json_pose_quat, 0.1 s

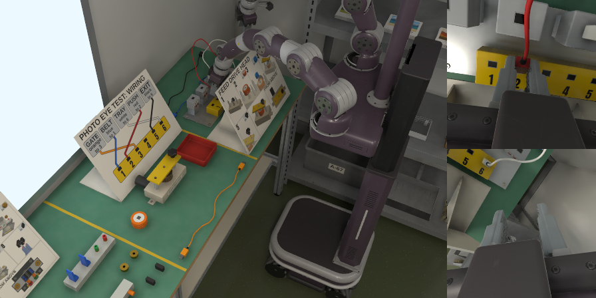R 562 -209 287, 22 -25 -94, 69 -64 33, 40. L 597 -16 79, 22 0 -98, -2 -100 0, 17. Base. Camera -137 1421 1456, 29 -61 -73, -90 -44 1
{"right": {"position": [0.562, -0.209, 0.287], "rotation": [0.161, 0.905, 0.390, 0.053], "gripper": 0.040}, "left": {"position": [0.597, -0.016, 0.079], "rotation": [0.001, -0.994, 0.009, -0.112], "gripper": 0.017}, "base": [0.000, 0.000, 0.000]}

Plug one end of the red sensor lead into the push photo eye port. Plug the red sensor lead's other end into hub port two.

{"left": {"position": [0.595, -0.017, 0.073], "rotation": [0.001, -0.994, 0.008, -0.110], "gripper": 0.000}}
